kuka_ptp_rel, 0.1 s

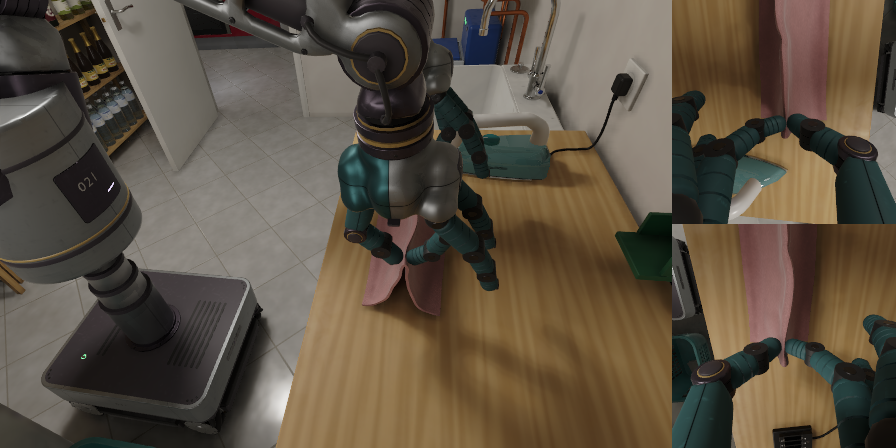R joints -3 65 -16 50 2 61 -3, 933 -208 1032, 7 13 -99, 100 -5 7, 3, tips 0 -19 230, 37 125 232, 0 13 232, -37 124 232. L joints 1 68 16 50 -26 58 12, 946 38 1032, 12 -22 -97, -99 5 -14, 0, tips 0 19 230, 37 -124 232, 0 -9 229, -37 -124 232. Torso joints 221. Camera 935 -613 1489, -19 70 -69, 98 17 -9

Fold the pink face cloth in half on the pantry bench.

R: PTP_REL {A1 -0.17, A2 -0.73, A3 0.11, A4 -0.43, A5 -0.05, A6 -0.04, A7 -0.08}
R: GRIP(0.0)
L: PTP_REL {A1 -0.34, A2 -0.64, A3 0.07, A4 -0.52, A5 0.09, A6 0.11, A7 -0.16}
